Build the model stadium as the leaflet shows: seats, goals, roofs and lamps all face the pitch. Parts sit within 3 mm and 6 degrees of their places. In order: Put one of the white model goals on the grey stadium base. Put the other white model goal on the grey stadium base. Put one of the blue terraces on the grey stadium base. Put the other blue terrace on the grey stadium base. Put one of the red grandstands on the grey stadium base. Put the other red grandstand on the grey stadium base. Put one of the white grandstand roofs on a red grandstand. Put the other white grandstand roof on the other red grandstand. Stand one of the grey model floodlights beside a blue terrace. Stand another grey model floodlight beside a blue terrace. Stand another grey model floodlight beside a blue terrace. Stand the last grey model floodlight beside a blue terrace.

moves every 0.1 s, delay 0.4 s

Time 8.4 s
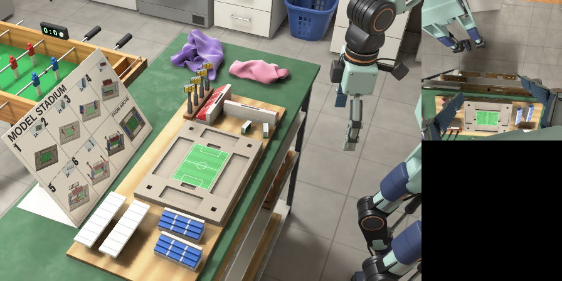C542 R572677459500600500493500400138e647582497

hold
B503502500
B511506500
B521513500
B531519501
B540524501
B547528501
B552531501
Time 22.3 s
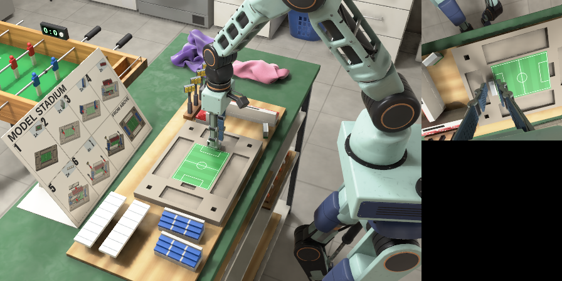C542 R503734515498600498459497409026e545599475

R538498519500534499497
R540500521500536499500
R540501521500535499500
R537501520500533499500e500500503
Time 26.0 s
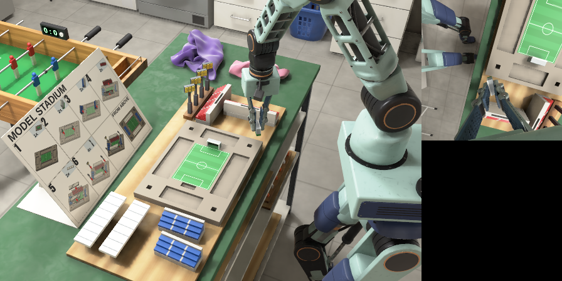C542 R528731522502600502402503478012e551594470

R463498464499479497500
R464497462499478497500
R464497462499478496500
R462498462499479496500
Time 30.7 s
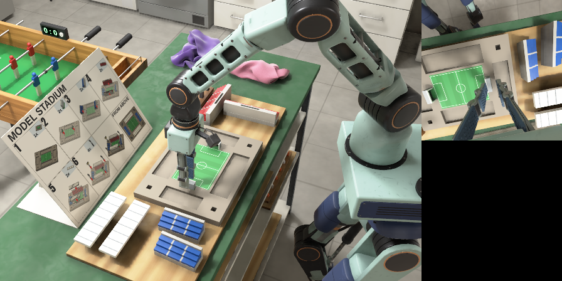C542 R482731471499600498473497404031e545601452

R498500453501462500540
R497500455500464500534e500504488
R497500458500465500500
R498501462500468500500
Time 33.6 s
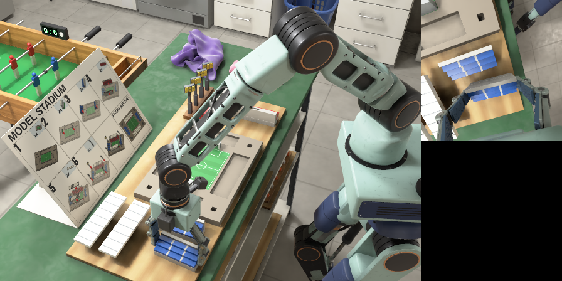C542 R479743424500600499590500455110e539611441

R501486501500502500500
R501478504500509500500
R501475508500519499500
R500477513501529499500
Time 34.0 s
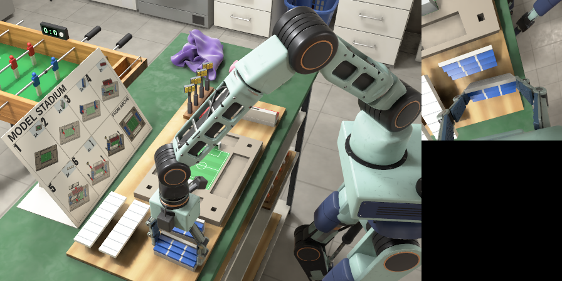C542 R479742424500600499589500455109e540611441

R500482516501536499500e511494494
R499486517501539499500
R499490518502540499500
R499493519502540499500
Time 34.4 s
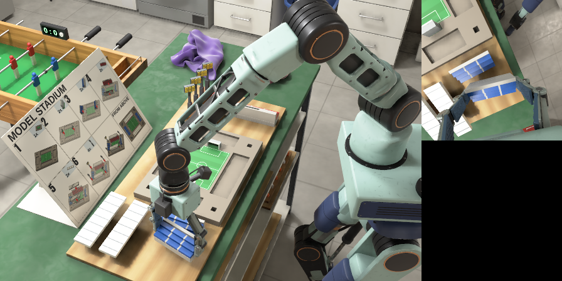C542 R479732428500600500574500433109e545606442

R500496519502540499500
R501497519502541499500
R500498519502541500500
R500499519502540500500e501504491
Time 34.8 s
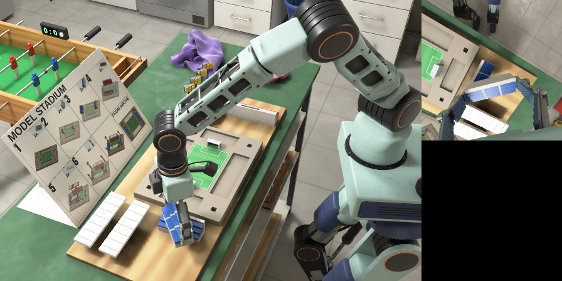C542 R479728435502600501522501402109e547605439

R500499519503540500500
R500499519503540500500
R500499519503541501500
R500500519503541501500
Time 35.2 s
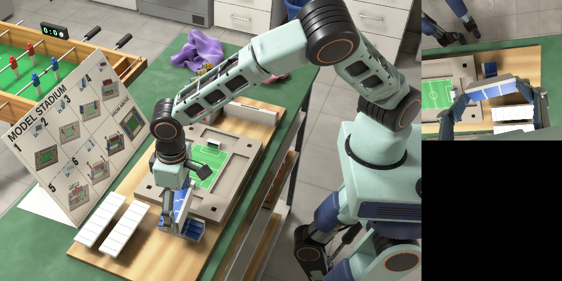C542 R479727444503600502461503408109e548606437

R500501519503540501500
R499502519503540501500e495511490
R499503518503539501500
R500506518503538501500
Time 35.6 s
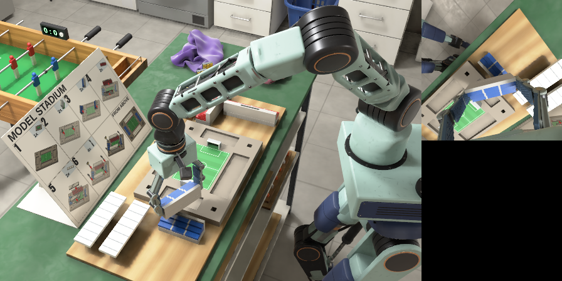C542 R478726452504600504414506449109e547609433

R500508517504535501500
R501511514503528501500
R501515509502521501500
R500515506501511501500
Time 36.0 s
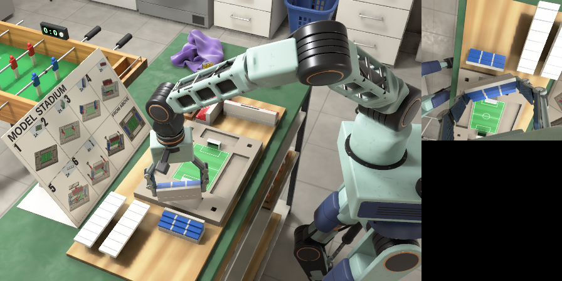C542 R478728460506600505400505507109e544613430

R499512502500504501500
R499507500
R500503500
hold
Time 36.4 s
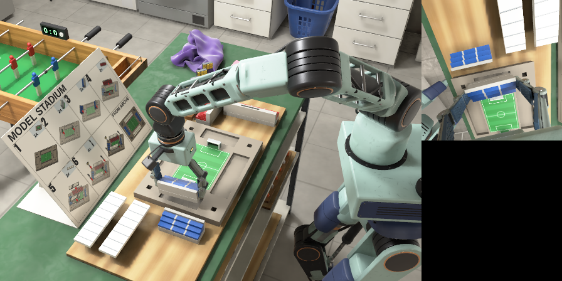C542 R478734464506600506408504538109e541618428

R500500499
hold
hold
hold
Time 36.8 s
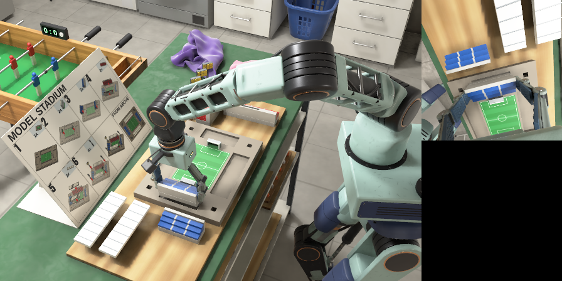C542 R478736465506600506408503539109e540619428

R501500500501500499500
R502502501
R502503501501501499500
R501504501
R499504499499500500500
